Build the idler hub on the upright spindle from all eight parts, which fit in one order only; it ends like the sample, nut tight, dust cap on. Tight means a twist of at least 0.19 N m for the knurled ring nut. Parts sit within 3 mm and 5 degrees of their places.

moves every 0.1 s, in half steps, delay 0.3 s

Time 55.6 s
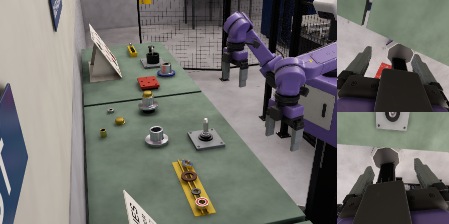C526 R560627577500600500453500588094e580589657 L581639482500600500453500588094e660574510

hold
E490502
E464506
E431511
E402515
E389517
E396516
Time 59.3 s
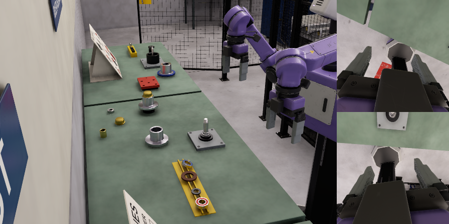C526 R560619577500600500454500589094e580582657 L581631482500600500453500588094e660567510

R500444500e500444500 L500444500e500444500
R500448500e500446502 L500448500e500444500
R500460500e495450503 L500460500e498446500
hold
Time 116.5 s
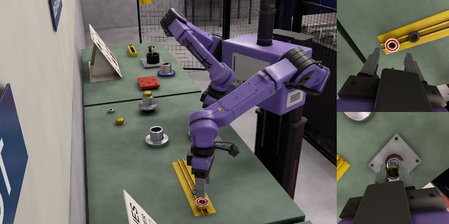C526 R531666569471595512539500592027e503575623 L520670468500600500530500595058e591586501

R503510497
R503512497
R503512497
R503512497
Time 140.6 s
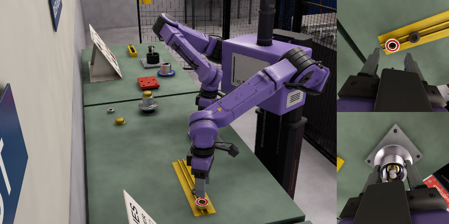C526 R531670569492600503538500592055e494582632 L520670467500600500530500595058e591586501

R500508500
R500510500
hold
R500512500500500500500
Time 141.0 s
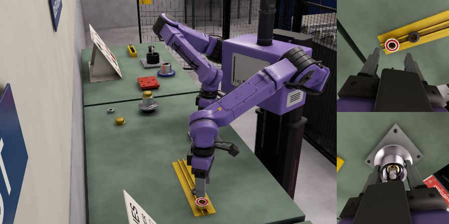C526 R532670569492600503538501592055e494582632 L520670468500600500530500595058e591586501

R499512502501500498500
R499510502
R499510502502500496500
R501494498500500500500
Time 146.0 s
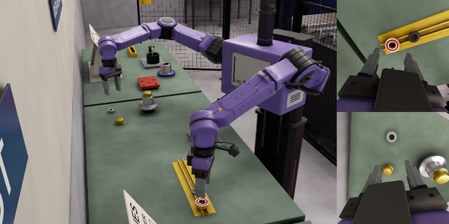C526 R428658638501600500572500570055e494597689 L520670467500600500530500595058e591586501

R492552508
R497538503
R500522500
hold
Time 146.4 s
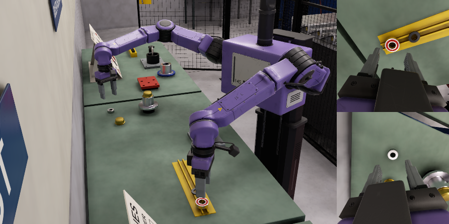C526 R422668645501600500574499568055e493600688 L520670467500600500530500595058e591586501

hold
hold
hold
L500504500
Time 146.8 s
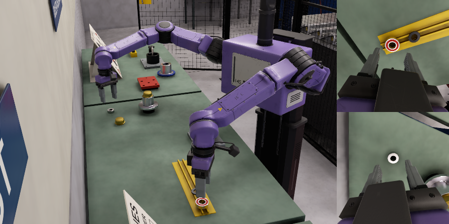C526 R422671645500600500574500568055e492601688 L520670467500600500530500595058e591586501

L500506500
L500514500
L498520499
L496530498
L496538498
L496542498
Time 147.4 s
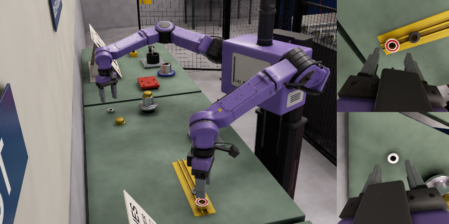C526 R422671645500600500574500568055e492601688 L520671467500600500530500595058e591586501

L498544499
L498538499
L500532500
L500522500
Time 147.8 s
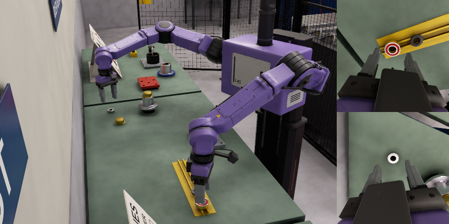C526 R422671645500600500574500568055e492601688 L519677467500600500530500595058e589589500

L500514500
L502508501
hold
hold
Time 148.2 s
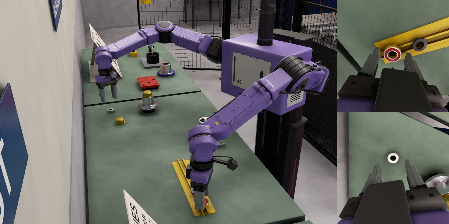C526 R422671645500600500574500568055e492601688 L519682467500600500530500595058e588592500

hold
L500500500500500500460
L500500500500500500460
L500500500500500500460
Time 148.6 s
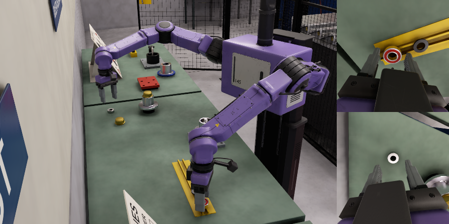C526 R422671645500600500574500568055e492601688 L519683467500600500530500595058e588592500

L500500500500500500490
L500500500500500500490
L500500500500500500490
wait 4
L500494500
L500486500
L500470500
L502454501
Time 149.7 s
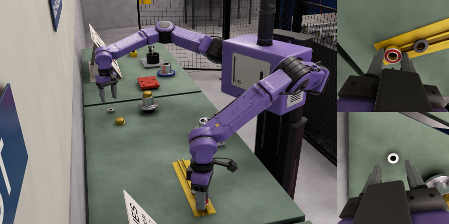C526 R422671645500600500574500568055e492601688 L519683467500600500530500595041e588592500

L501434503
L501422509
L505428535
L508442564
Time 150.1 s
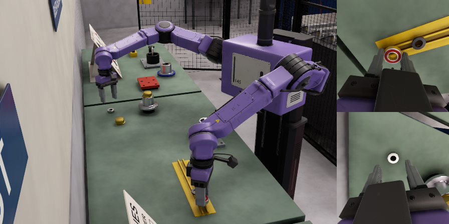C526 R422671645500600500574500568055e492601688 L519678467500600499530501595041e589590500

L512456590
L515462604e530438528
L517468611
L518470614
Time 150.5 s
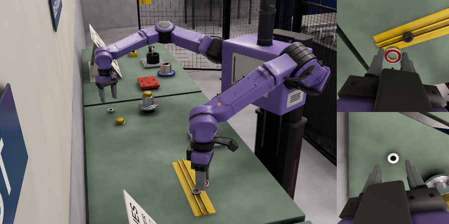C526 R422671645500600500574499568055e492601688 L520667473500600499530501596041e592582503

L518472614
L518472614
L517472615
L517472615
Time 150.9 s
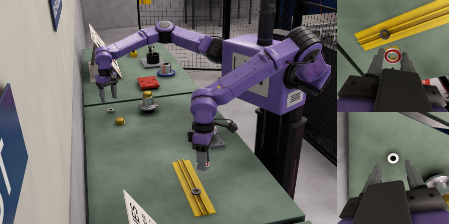C526 R422671645500600500574499568055e492601688 L522662491500600499530501595041e596572508

L517474615
L518478614
L517486615
L515492615
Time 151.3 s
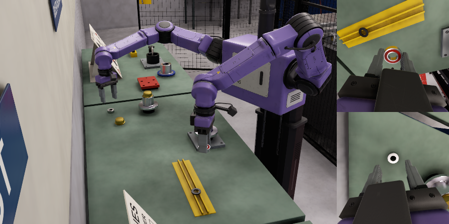C526 R422671645500600500574499568055e492601688 L525657509500600499530501595041e599564515

L515496615
L512496616e496482546
L512498616
L514500616
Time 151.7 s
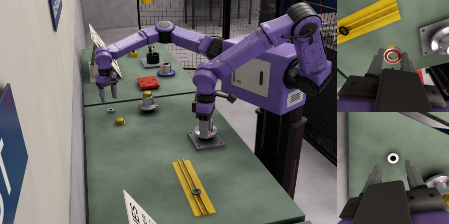C526 R422671645500600500574499568055e492601688 L527655528500600499530501595041e600558524

L514500616
L515500615
L515500610
L514502597
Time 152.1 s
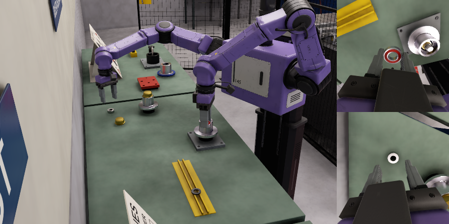C526 R422671645500600500574499568055e492601688 L529655547500600499530501596041e599555532

L510512574
R500500500 L506522548
L504524528
L502522512
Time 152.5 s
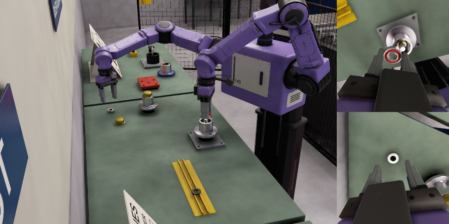C526 R422671645500600500574500568055e492601688 L532655564500600499530501595041e598553541

hold
L502508501
hold
hold
